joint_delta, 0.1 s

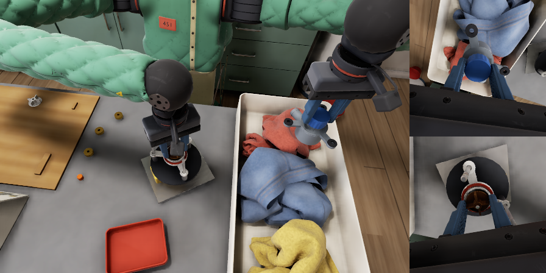R joints 108 22 -94 104 107 -89 49, 684 81 949, 0 -1 -100, 53 -85 0, 38. L joints 114 64 -86 111 109 -110 61, 648 378 1079, -1 0 -100, 17 -99 0, 40. Torso joints 455. Base. Camera 1002 172 1470, -57 -4 -82, -11 99 3

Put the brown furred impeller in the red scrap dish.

R513499507493514490496490 L500500500500500500500490 B500500500
